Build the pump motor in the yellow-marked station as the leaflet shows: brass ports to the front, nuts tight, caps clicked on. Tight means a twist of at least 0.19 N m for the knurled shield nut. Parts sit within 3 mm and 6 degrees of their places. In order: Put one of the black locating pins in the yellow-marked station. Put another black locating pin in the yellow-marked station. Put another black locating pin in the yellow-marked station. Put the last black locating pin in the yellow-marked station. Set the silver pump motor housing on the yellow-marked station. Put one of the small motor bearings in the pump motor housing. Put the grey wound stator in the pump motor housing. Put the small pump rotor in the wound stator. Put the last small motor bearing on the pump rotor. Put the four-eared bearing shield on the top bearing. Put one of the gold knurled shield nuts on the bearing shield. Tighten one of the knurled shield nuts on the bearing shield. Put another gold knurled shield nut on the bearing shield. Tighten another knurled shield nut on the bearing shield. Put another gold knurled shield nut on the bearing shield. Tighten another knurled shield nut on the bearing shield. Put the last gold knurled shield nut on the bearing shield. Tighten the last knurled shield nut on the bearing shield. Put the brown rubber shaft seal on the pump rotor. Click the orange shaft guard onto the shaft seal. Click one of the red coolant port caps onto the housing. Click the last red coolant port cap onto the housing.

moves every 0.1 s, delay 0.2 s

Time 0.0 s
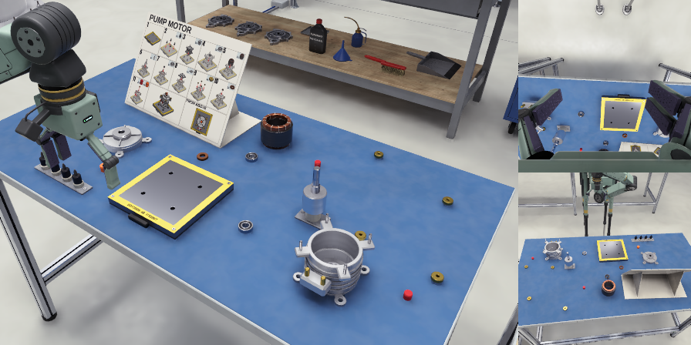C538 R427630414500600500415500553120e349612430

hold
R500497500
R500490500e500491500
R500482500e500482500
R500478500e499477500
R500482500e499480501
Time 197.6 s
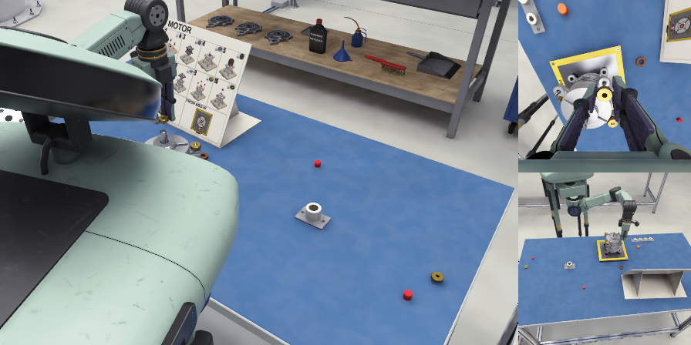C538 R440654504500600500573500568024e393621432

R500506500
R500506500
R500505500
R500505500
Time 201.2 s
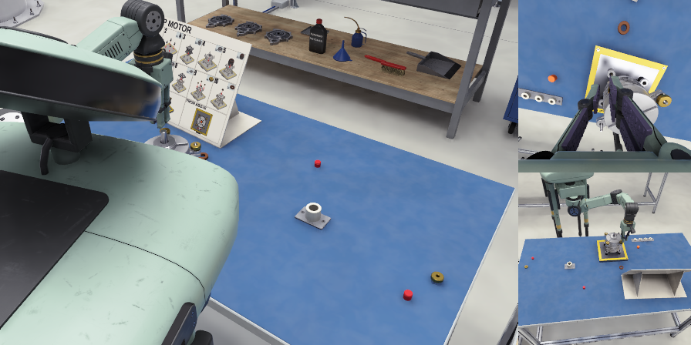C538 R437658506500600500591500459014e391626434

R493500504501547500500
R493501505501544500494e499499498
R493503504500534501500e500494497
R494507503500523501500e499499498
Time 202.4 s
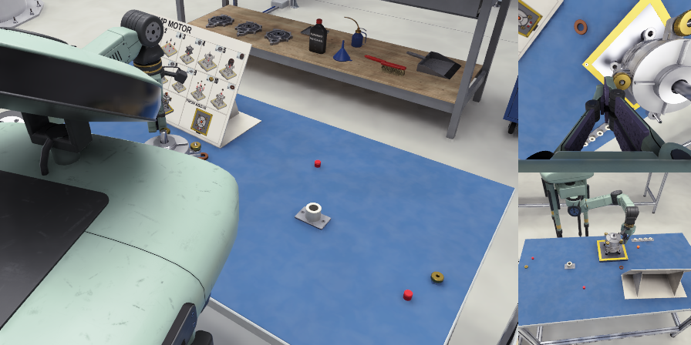C538 R436664508500600500518500402000e390628434

hold
hold
hold
hold
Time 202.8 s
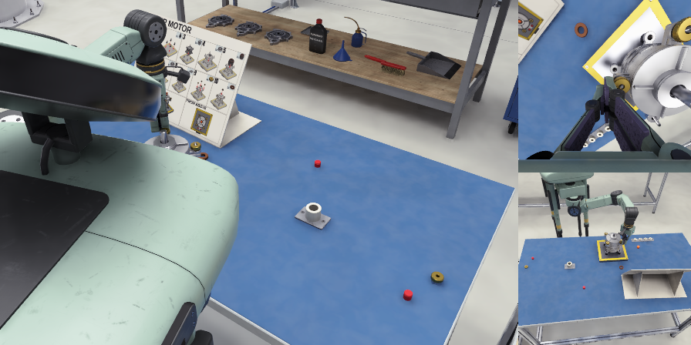C538 R437664508500600501518501402000e391628434

R515499501
R528499503
R530500504
R518500504
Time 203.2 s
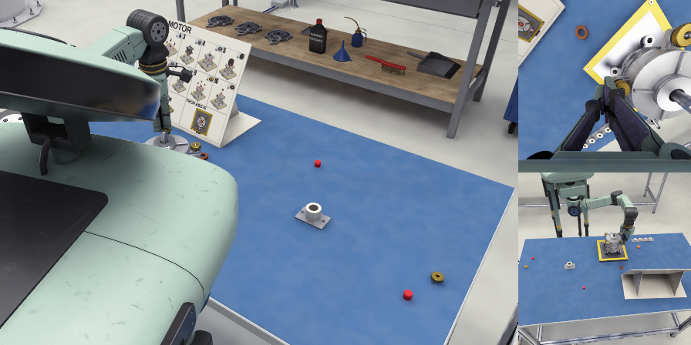C538 R441664508500600500518500402000e392628435

R495499501
R474500498
R463500494
R466500492
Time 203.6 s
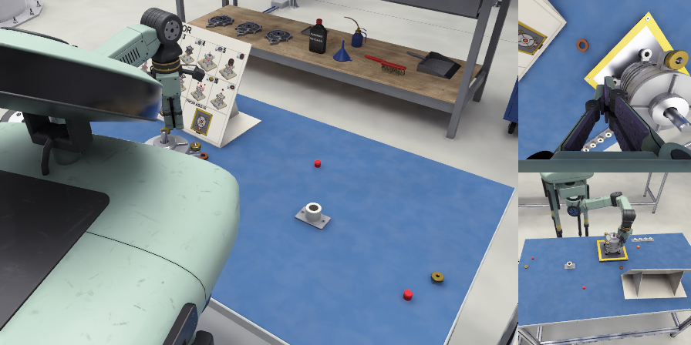C538 R444664510500600500518500402000e396627439

R483500494
R505500498
R527500503
R540500505
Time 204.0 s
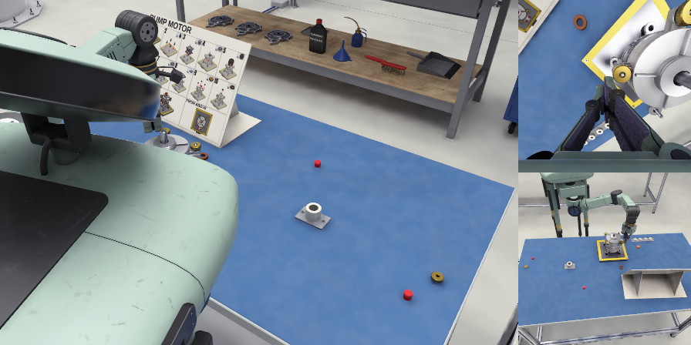C538 R434664507500600500518500402000e389629432

R536500506
R522499505
R496499501
R474500498
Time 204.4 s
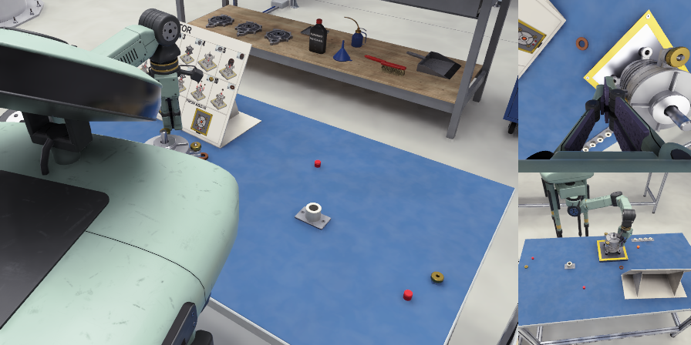C538 R446664510500600500518500402000e395628438

R462501494
R466500492
R484500494
R505500498
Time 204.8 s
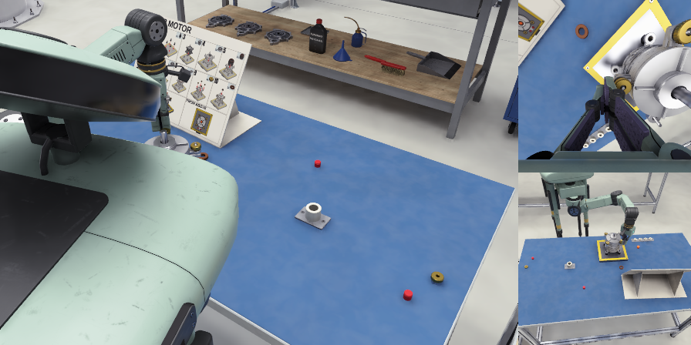C538 R436664508500600500518500402000e392628435

R527500503
R540500506
R537500506
R521500505
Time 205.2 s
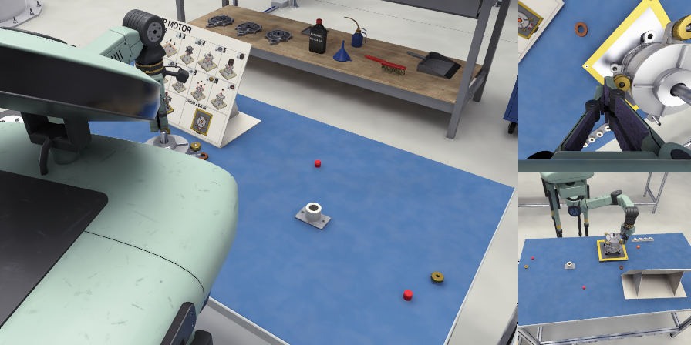C538 R439664508500600500519500402000e391628434

R495500501
R474500498
R463500494
R466500492
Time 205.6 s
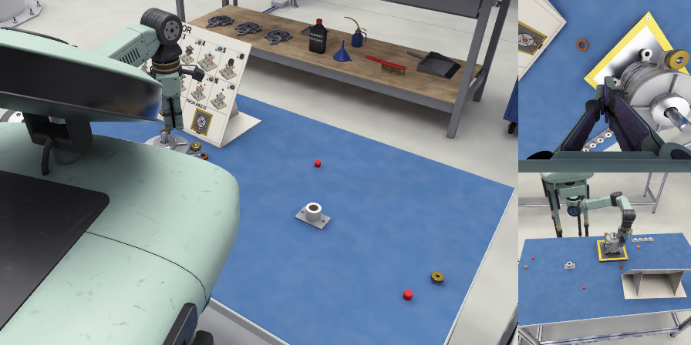C538 R444664510500600500518500402000e396627439

R484500494
R506500498
R527500503
R539500505
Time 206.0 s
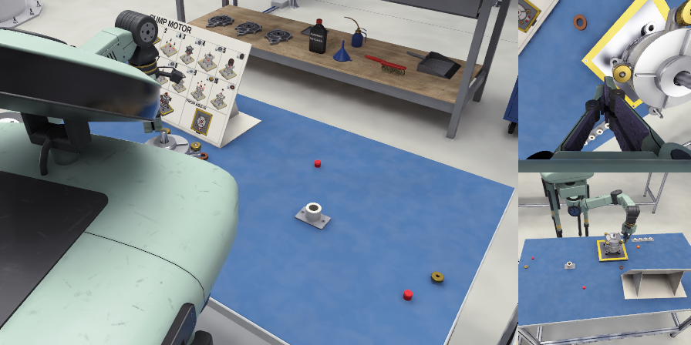C538 R434664507500600500519500402000e389628433

R536499506
R521499505
R497499501
R475500498
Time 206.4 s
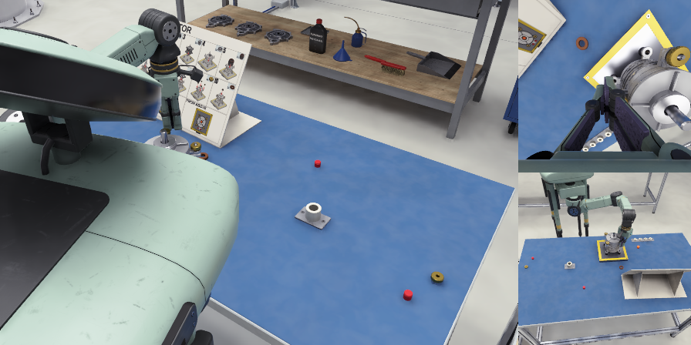C538 R446664510500600500518500402000e395627438

R463501495
R465500492
R484500494
R505500497
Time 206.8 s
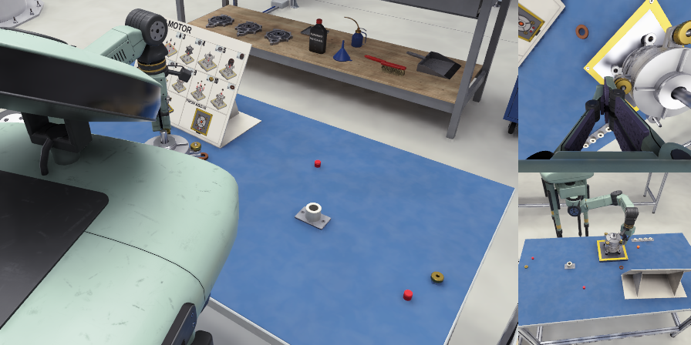C538 R436664508500600500518500402000e392628435

R527500503
R540500505
R537500506
R520500505
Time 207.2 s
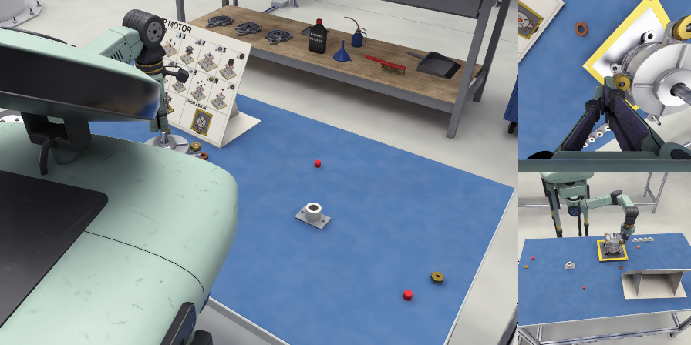C538 R439664508500600500519500402000e391628434

R496500501
R475500498
R464500494
R465500492
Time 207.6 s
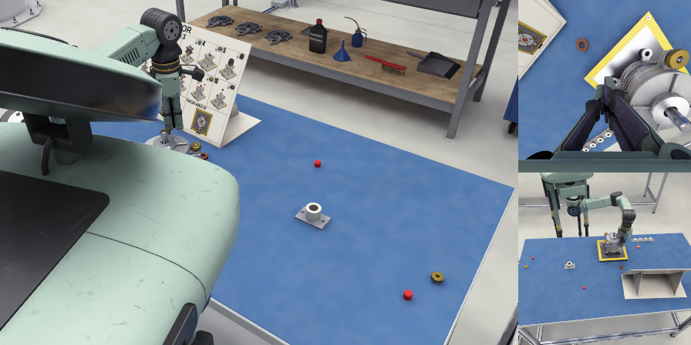C538 R444664510500600500518500402000e395627438

R483500494
R505500498
R528500503
R540500505
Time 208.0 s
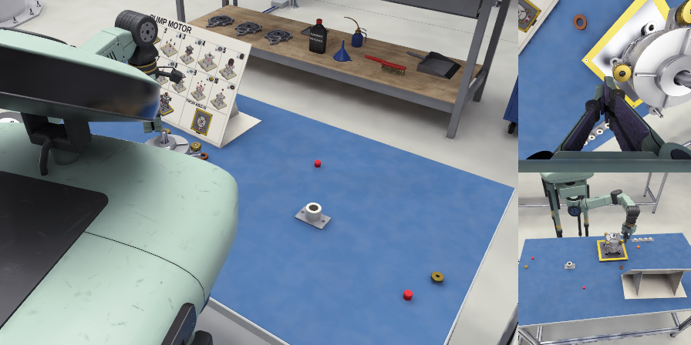C538 R434664507501600500518500402000e389628432

R537500506
R520500505
R496499501
R474500498
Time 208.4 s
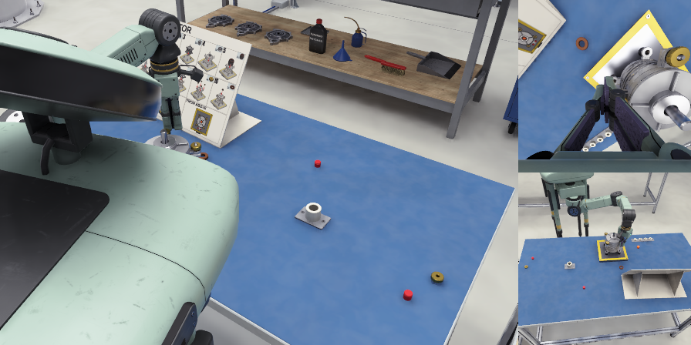C538 R446664510500600500518500402000e395627438

R463500495
R465500493
R485500494
R506500497
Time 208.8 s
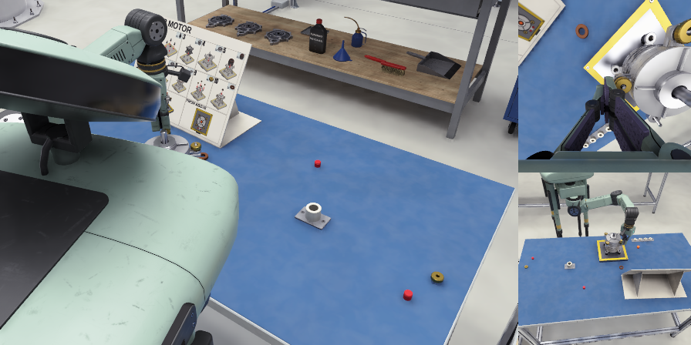C538 R436664508500600500518500402000e392628435

R527500502
R539500505
R536500506
R521500505
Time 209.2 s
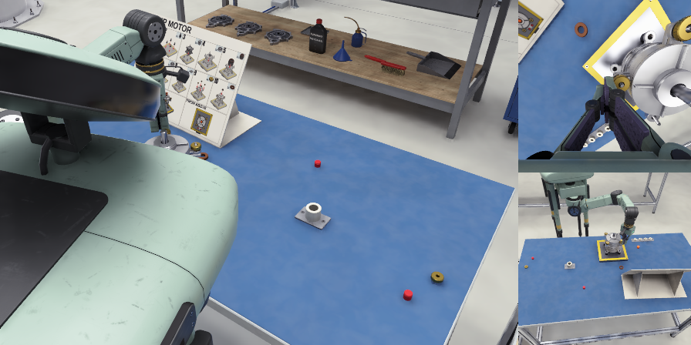C538 R439664508500600500519500402000e391628434

R497499501
R475500498
R463500495
R466500493
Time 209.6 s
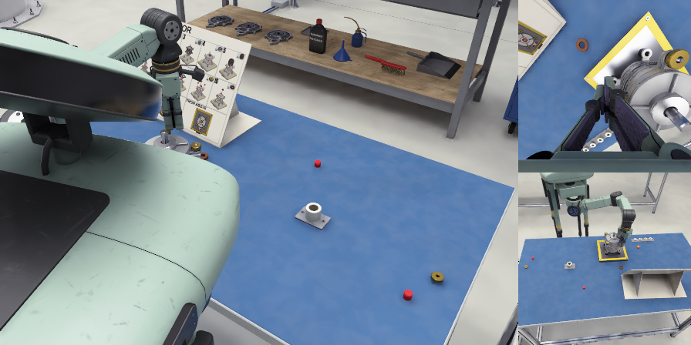C538 R444664509500600500518500402000e395627438

R484500494
R505500497
R527500502
R539500506
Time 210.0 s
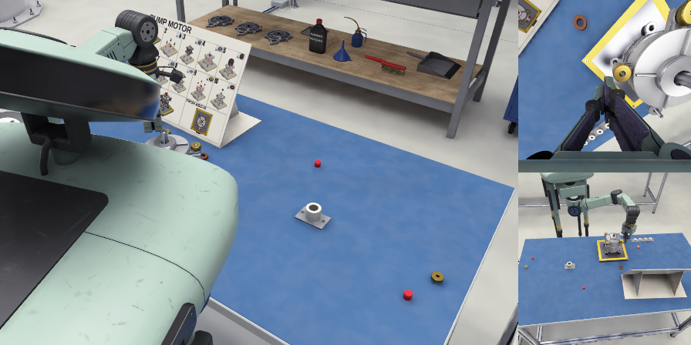C538 R434664507500600500518500402000e389628432

R537500506
R521500505
R496500501
R476499498
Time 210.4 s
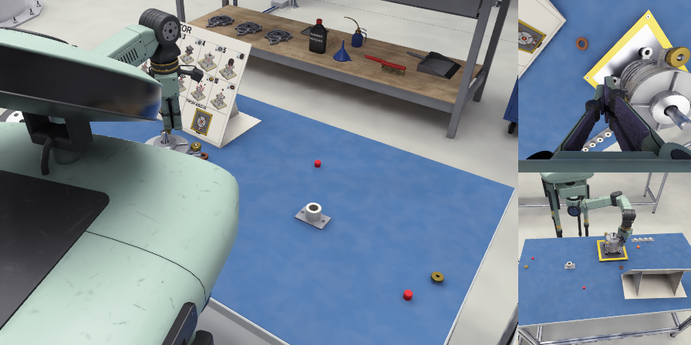C538 R446664510500600500518500402000e395627438

R468500497
R473500496
R484500498
R495500499
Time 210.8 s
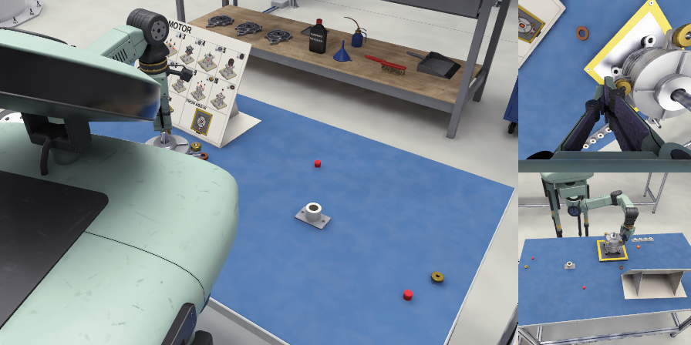C538 R437664509500600500518500402000e392628435

hold
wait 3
R500500499
R500500498
R500500497
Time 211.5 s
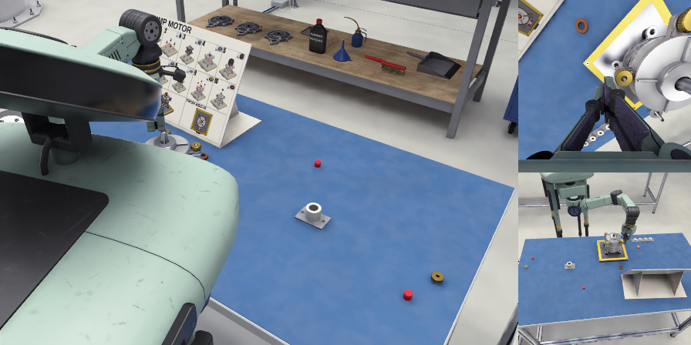C538 R435664508500600500518500402000e390628434

R501500497
R503500498
R505500499
R507500499
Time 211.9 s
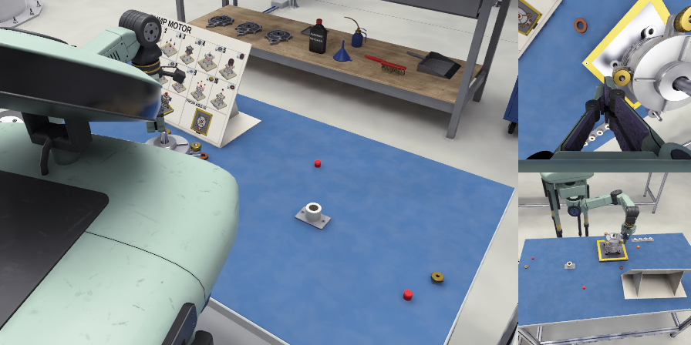C538 R435664507500600500518500402000e390628433

R509500500
R509500500
R508500499
R508500499
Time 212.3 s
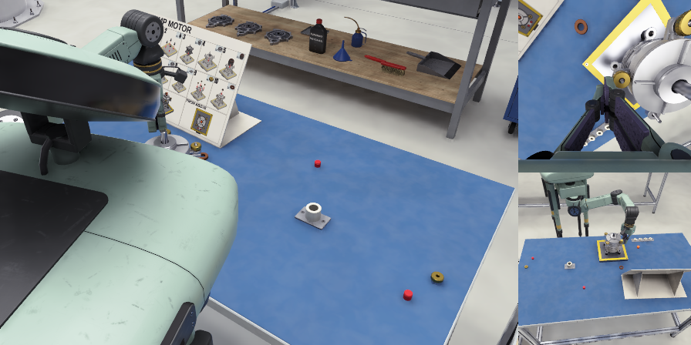C538 R436664508500600500519500402000e390628434

R508500499
R507500499
hold
hold
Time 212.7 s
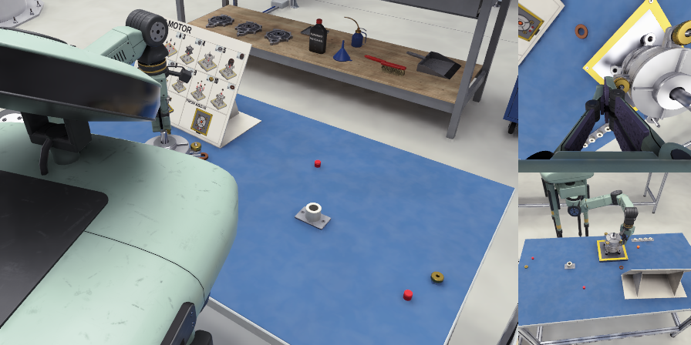C538 R438664508500600501519501402000e391627435

hold
R502500501
R502498504
R501491504
R500485502500499500500
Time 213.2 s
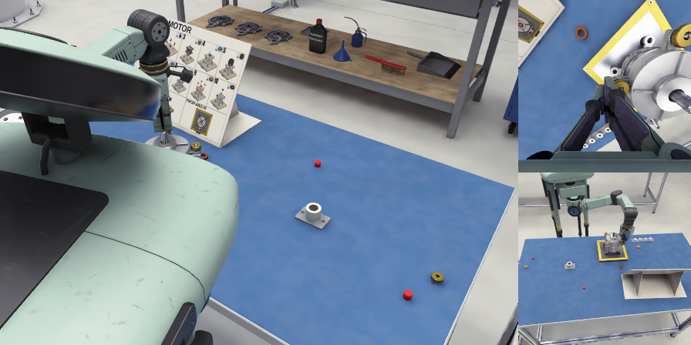C538 R439664508500600500518500402000e392627435

R500484500500495500500
R500488498500489500514
R500494497500478500509
R500498496500467500513
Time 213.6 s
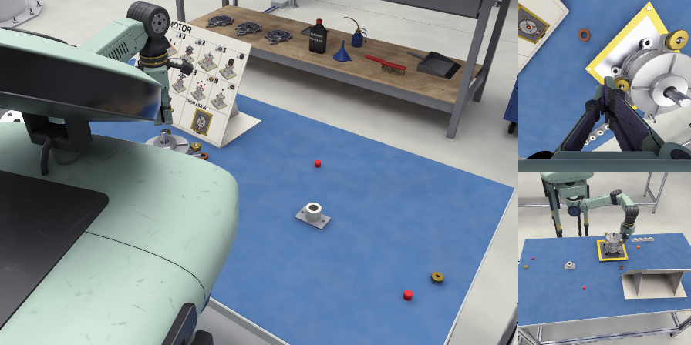C538 R439659509500600500523500403000e394624436

R501500496500458500500
R501500496500455500509
R500500496500453500500
R500499497500453500505
